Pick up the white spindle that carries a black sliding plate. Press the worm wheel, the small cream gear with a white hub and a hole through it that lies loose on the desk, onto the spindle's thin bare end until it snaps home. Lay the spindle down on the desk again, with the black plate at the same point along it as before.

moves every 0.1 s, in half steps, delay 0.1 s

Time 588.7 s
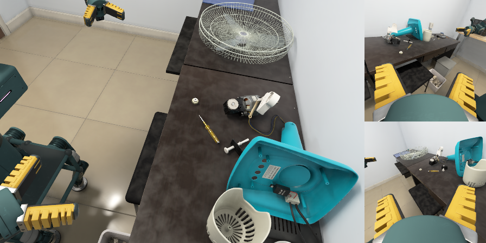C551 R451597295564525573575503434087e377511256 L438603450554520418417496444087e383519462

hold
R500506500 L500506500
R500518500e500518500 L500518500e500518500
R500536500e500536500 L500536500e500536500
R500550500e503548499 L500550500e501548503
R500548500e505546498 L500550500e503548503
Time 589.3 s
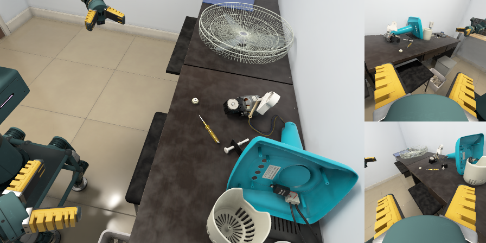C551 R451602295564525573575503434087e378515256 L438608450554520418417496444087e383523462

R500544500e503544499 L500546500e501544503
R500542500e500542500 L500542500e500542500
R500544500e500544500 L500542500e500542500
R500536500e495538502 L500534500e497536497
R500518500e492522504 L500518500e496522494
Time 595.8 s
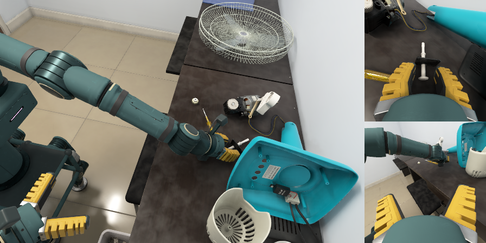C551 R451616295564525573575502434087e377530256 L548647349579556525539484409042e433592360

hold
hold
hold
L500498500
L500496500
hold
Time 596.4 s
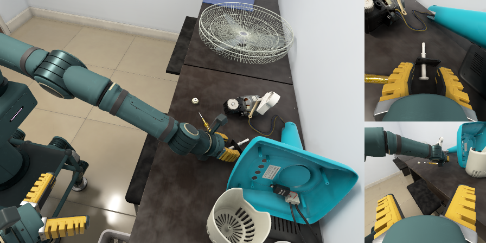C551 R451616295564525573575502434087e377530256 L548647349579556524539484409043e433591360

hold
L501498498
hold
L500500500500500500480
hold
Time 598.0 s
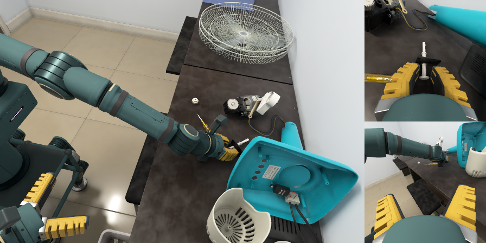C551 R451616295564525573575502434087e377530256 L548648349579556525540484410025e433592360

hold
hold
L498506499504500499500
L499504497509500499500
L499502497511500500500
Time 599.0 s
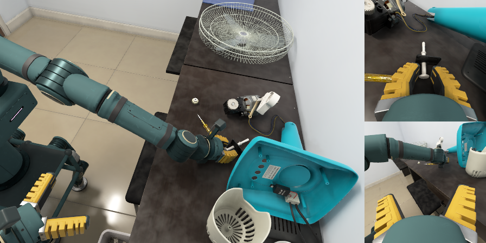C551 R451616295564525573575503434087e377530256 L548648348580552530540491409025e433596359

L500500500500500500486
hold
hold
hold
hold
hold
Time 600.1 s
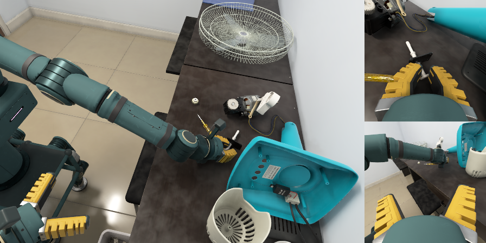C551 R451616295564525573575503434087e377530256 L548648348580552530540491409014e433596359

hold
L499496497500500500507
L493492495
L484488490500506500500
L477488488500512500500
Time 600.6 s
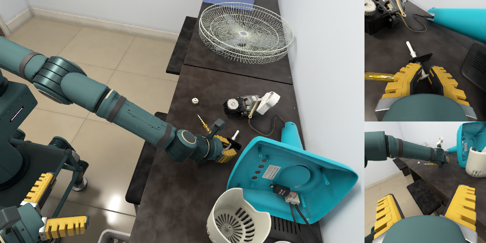C551 R451616295564525573575503434087e377530256 L547647347580552530540491409014e432594358

L464488481500522500500
L455490478500528500500
L449492476500532500500
L447498477499532502500
L445502476501534503500e422544401
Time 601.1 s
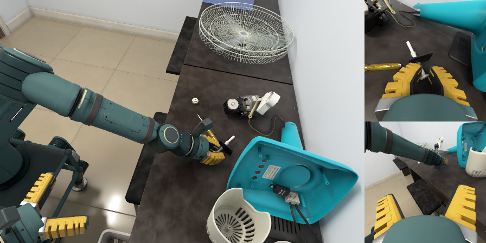C551 R451616295564525573575502434087e377530256 L536645342585552511518491402015e423579343

L445500475500534500500
L450500474501532498500
L454506475500530500500
L461508478500524500500
L470510483500516500500
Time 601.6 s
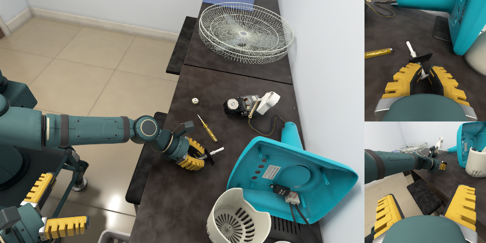C551 R451616295564525573575503434087e378530256 L522645336584553487489491401015e405590324

L481512489500508500500
L487512493
L492508497
L496506499
hold
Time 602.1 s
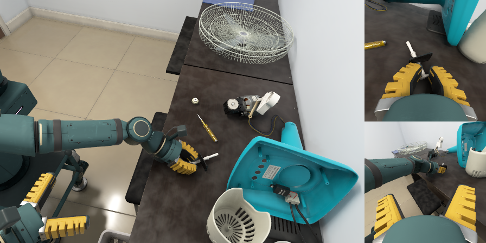C551 R451616295564525573575503434087e378530256 L518648334583553482484491402015e401594321

hold
hold
L500500500500500500514
L500500500500500500507
hold
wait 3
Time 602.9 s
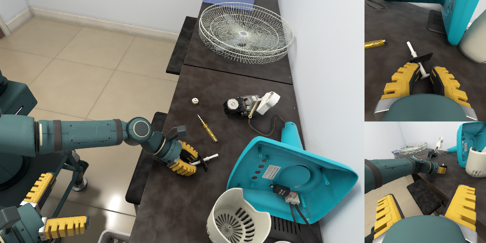C551 R451616295564525573575503434087e378530256 L518648334583553482484491402029e401594321

hold
hold
hold
hold
hold
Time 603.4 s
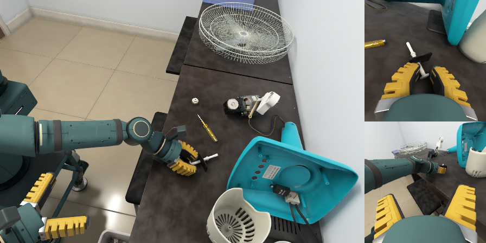C551 R451616295564525573575503434087e378530256 L518648334583553482484491402023e401594321

R500500500500500500460 L486490504
R504500501499500502460 L472478507e476490483
R519504513496504505460 L468466514e473484480
R541510527492508510500 L472462524e481478489
R564514541487512514460 L481462548502498507500e498462499
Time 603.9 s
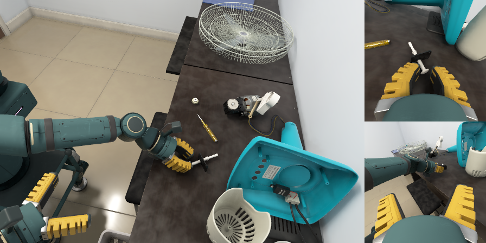C551 R452616295564527572574503433077e378530257 L513644336583552482484491402023e397592318

R576516548483514519470 L488464572502494511500
R581518552482514521500 L495470587504492514500
R581524552482516521500 L500484591505492517500e539456533
R582522550482516521500 L506486591505492517500e544464539
R580520549482516521500 L508490592505492515500e545470541
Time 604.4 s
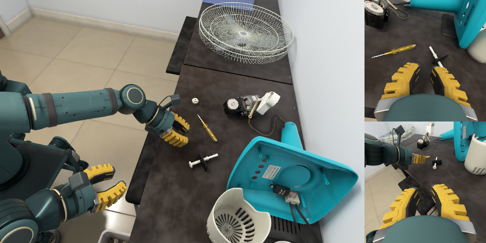C551 R472621307565547560565505424026e389531266 L511636354579561487490493401023e402580322

R580518549483516519500 L509492590504492514500e544472543
R577522546485516520500 L509498584504494514500e542482542
R572524542485514518500e549520583 L510500580504494514500e540488544
R567522538486514516500e546510622 L510500574504494512500e538490543
R566522540486512516500 L512504574504494512500e536496542
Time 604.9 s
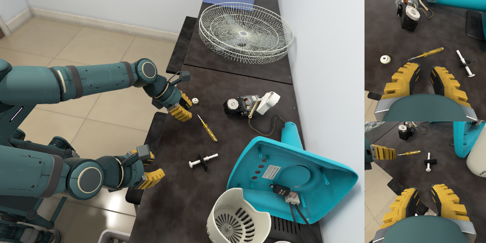C551 R492627319562566544554505416026e402537282 L513634376571571495497496400023e413574333

R575524541483514517500 L515506579504492514500e542500551
R578530542483516519500 L518512582504492514500e544504556
R568528541483514517500 L520514575503494510500e539510552
R553526531487510512500 L518512559502498505500e533512545
R540524520 L516512539e524514534
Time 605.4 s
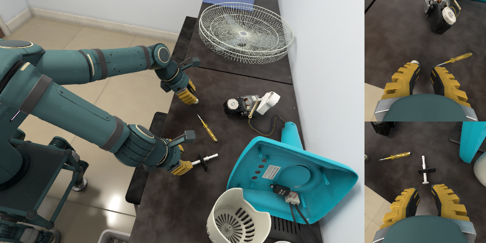C551 R511633330554580528544502410026e413549321 L518637397563578501503499400023e424575345

R525518513497502501500 L513512524
L505506510
R502502501 L501502503
hold
hold
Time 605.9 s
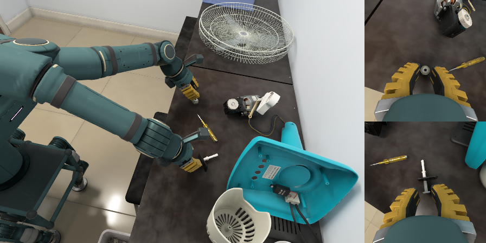C551 R516637333552582524542500409026e416558327 L520639403562579502503500400023e427577351

hold
R506514502 L507510498500498500510
R511528506 L516522497
R513542507 L520534496
R509542505 L516536497501500503500
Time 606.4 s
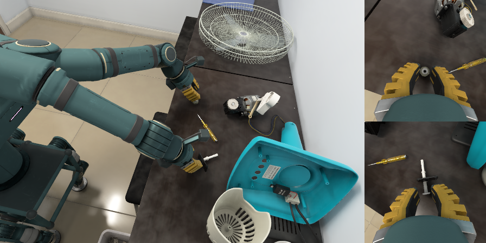C551 R518640334552582524541500409026e417561327 L522641403562579502504500400023e428578352

R505536504 L510532497e506526506
R502528501 L504524499500500500500e502522501
R502518501 L502516501
R500510500 L500510500
hold
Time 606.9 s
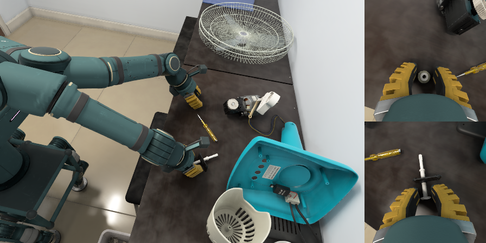C551 R519648334552582524542500409026e419568327 L524648402561579503504500400035e430584353

hold
hold
R500500500500500500484 L500500500500500500480
hold
hold
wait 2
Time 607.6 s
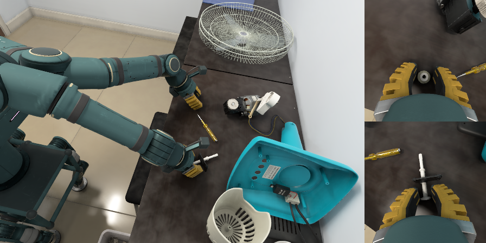C551 R519649335552582524542500409022e420568327 L525649402561579503504500400030e430584353

hold
hold
L500500500500500500492
hold
L500502500500500500504
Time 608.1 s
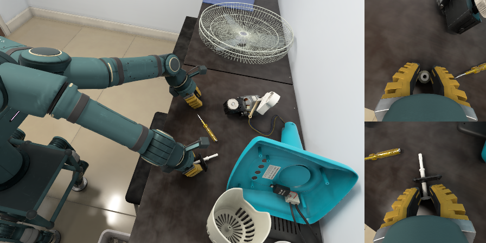C551 R519649335552582524542500409019e420568327 L524649402561579503504500400023e430584353

hold
hold
hold
hold
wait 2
R500482500503496499500 L500484500493500502500
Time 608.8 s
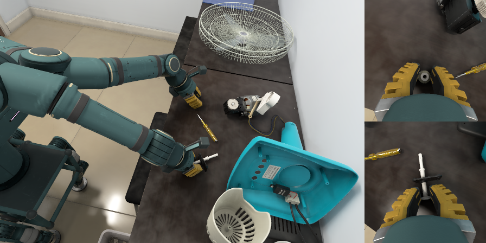C551 R519649335552582524542500409019e420568327 L524649402561579503504500400023e430584353

R497466501503492497500 L500468500485500505500
R495456502506484496500 L498454499478500509500
R491458507508476494492 L497454497470500513500e509460535
R488460509510472491500 L496454494466500513500
R483462513512470491500 L494454492466500513500
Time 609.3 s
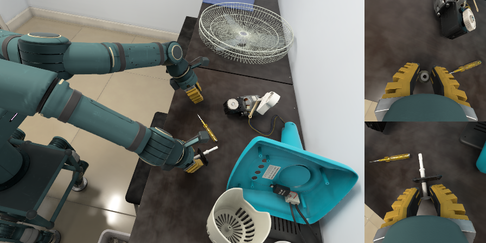C551 R518641335552579532551502414019e419562322 L524641402556582491505485401023e431576359

R478464515512470491500 L491454490464500513500
R475468517512470491500 L489456488463500515500
R472474520510472491500 L488458487466500513500e505472535
R469478521510472491500 L485460482466502513500e502476530
R464482524512470491500 L482460479466502513500e500474530
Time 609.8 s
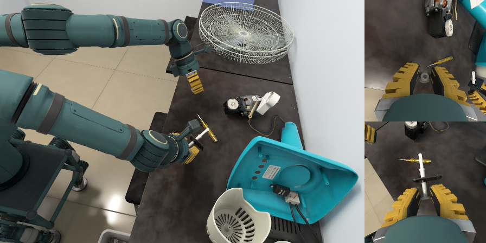C551 R512632340547571552572503431019e417554311 L521629399546582465509456410023e433566369

R464486524512470491500 L480466478466500513500e498472529
R466490524512472491500 L479468476465500515500e498476525
R466492524512472491500 L476470472465500515500e499480521
R467494520509474493500 L474476470464500513500e498482518
R471498517506478494500 L473482467464500513500e497484516
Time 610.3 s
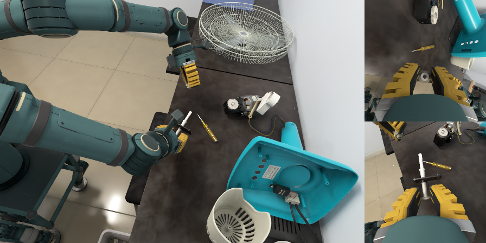C551 R503628346537561570588502452019e415551303 L516620393535572440516433428023e433560375

R477498517506486496500 L474486465464502513500e495486513
R480500514 L474488465466502513500e498488512
R489500507500498500500 L474494465473500512500e497490503
R495500502500498500500 L476498466478500509500e495490496
R500500500 L480504466e495494485
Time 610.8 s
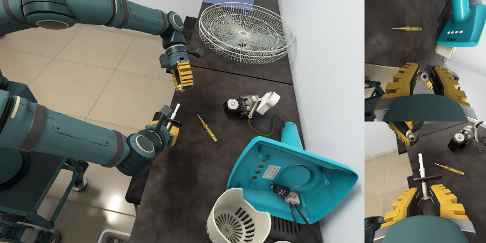C551 R498628350531557576592500462019e415550301 L509617384528555421525417451023e432556378

L486506472
L491506484
hold
hold
hold
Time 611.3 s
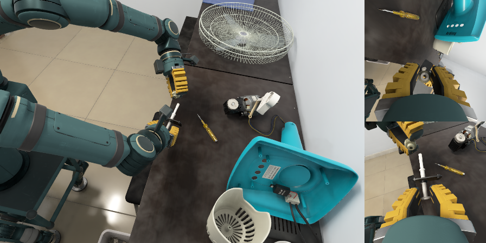C551 R498628350531557576593500462019e415551301 L505617378527551418527415455023e430555375

L510504497
L519506494503500499500
L522508493505500498500
L515506495505500498500
L505504493
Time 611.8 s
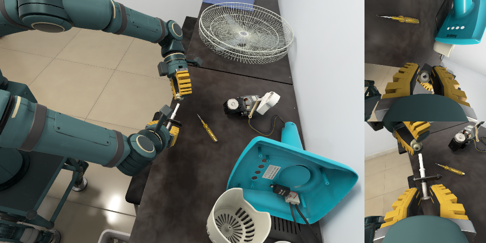C551 R498628350531557576593500462019e415551301 L509619377527553419526415453023e431556375

L500504494
L497502490
L496502492
hold
hold
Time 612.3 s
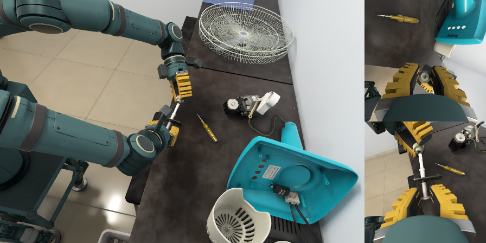C551 R498628350531557576593500462019e415551301 L509620375527553420526416453023e431557374

hold
L501500498
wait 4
L501502498
L501502496
L499502496
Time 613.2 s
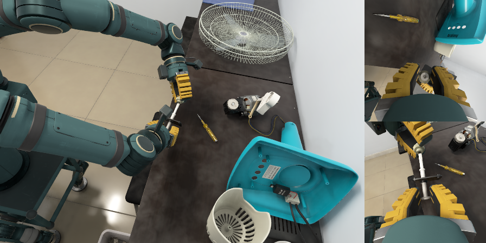C551 R498628350531557576593500462019e415551301 L509620375527553420526416453023e431557374

L499500496
L499500497
L498502495
L498504493
L496504492
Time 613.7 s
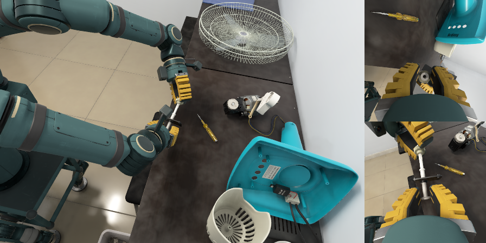C551 R498628350531557576593500462019e415551301 L508620374527553420526416453023e431557373

L496504492e496502486
L497504490
L496504488
L495504490
L495504490
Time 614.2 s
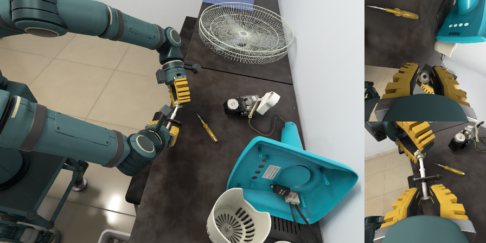C551 R498628350531557576593500462019e415551301 L507621371527553420526416453023e430557371

L497504490
L497506490
L495504490
L496504488
L498504489
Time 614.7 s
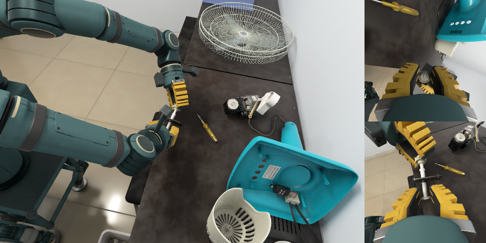C551 R498628350531557576593500462019e415551301 L506622369527553420526416453023e430556369

L497504490502500501500
L496502492
L498502493
L498504495
L498504495
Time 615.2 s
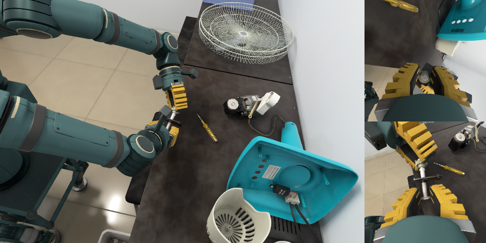C551 R497628349531557576593500462019e415551300 L506623367527554420526416452023e429556368

L498502495
hold
hold
L500500500
L501498503
hold
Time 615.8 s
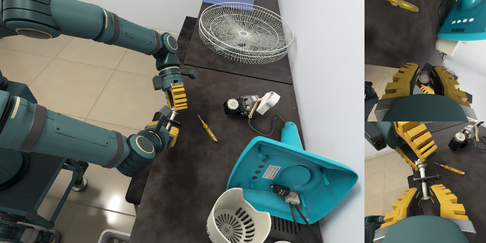C551 R497628349531557576593500462019e415551300 L505623366527554420526416452023e429556367

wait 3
L501500503
hold
hold
R500500500500500500504 L500500500
hold
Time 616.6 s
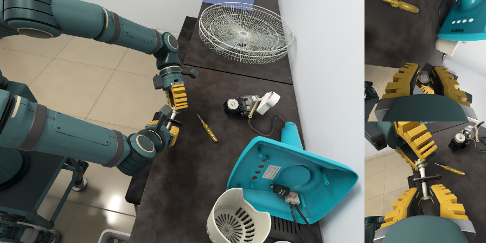C551 R498628350531557576593500462019e415551301 L506623367527554420526416452023e429556368

hold
hold
hold
hold
L504498508e502506501
L507494515e504506506
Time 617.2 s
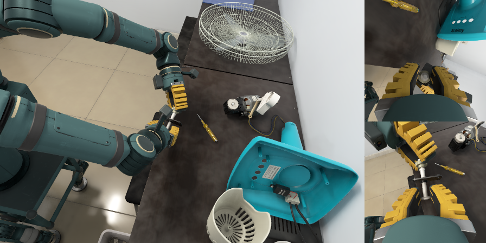C551 R498628350531557576593500462019e415551301 L506623367527554420526416452023e429556368

L509492522e504504512
L507490522
L506492519
L508490520
R500500500 L508492520
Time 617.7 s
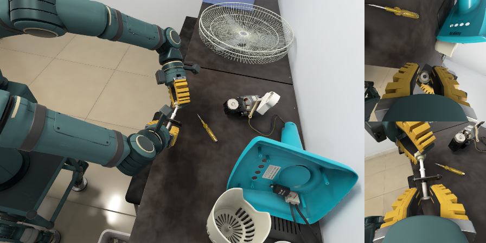C551 R498628350531557576593500462019e415551301 L507621371527554420526416452023e430557371

L507494517
L505496510
L501498504
hold
hold
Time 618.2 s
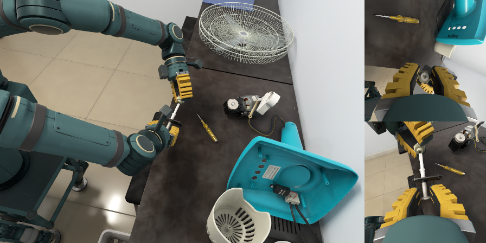C551 R498628350531557576593500462019e415551301 L509620375527554420526416452023e431557374

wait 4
L501500498
L501500496
hold
L499502496
L498502495
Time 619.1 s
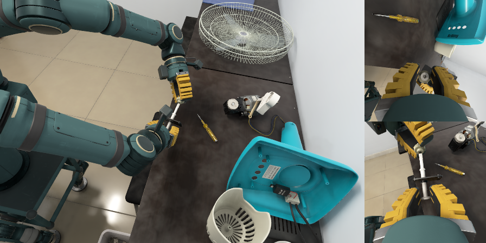C551 R498628350531557576593500462019e415551301 L509620375527554420526416452023e431557374

L498502495
L498502493
L496504492
L495504490
L497504490
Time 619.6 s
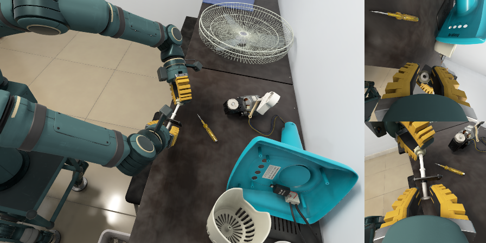C551 R498628350531557576593500462019e415551301 L508620373527554420526416452023e430557372

L497504490e498504487
L495504490
L496504488
L497504490
L497504490
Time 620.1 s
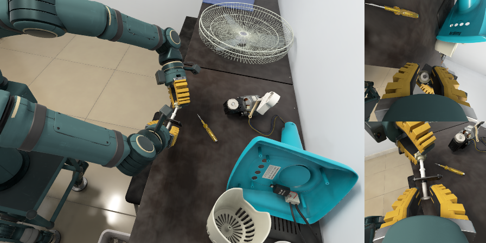C551 R498628350531557576593500462019e415551301 L507621370527554420526416452023e430557370

L495504490
L495504490
L495504490
L497504490
L496504492
